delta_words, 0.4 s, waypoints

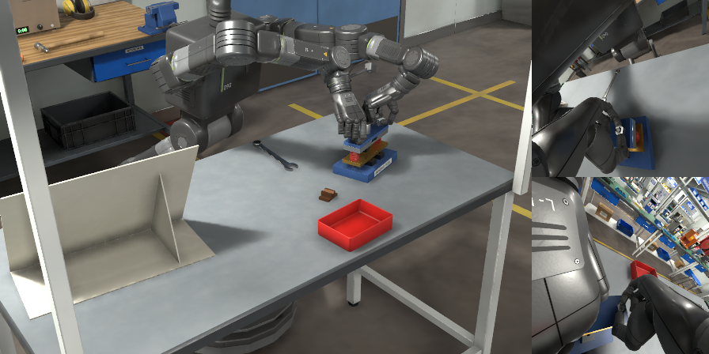R 207 809 1682, 1 100 0, 32 0 -95, 5, tips 16 33 106, 18 60 108, 6 45 62, -10 43 56, -22 41 51. L 282 809 1780, -1 100 0, 98 1 -20, 4, tips 17 -34 106, 19 -61 108, 7 -45 63, -10 -43 56, -22 -42 51. Base. Camera 909, -2 47 88, 100 4 0

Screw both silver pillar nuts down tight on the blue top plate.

R left 1 up 1 near 1 ccw 15 open 5t500496501i500503500m500500500r500500500l500500500 L right 1 ccw 15 tipright 1 open 5t500504501i500497500m500500501r500500500l501501500 B500500500
